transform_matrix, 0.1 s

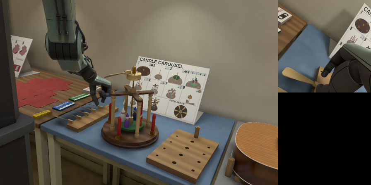R 631 287 63, 7 -2 -100, 98 -17 7, 10, tips 19 36 148, 21 76 150, 8 53 90, -13 49 79. Base. Camera -276 -415 527, 83 44 -34, 49 -87 7
matrix: 0.171 0.983 0.072 0.631 0.985 -0.170 -0.016 0.287 -0.003 0.073 -0.997 0.063; gripper: 0.010; thumb: 0.019 0.036 0.148; index: 0.021 0.076 0.150; middle: 0.008 0.053 0.090; ring: -0.013 0.049 0.079
base: 0.000 0.000 0.000

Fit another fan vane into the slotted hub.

matrix: 0.170 0.983 0.072 0.631 0.985 -0.170 -0.015 0.288 -0.003 0.074 -0.997 0.048; index: 0.021 0.077 0.150; ring: -0.014 0.048 0.079
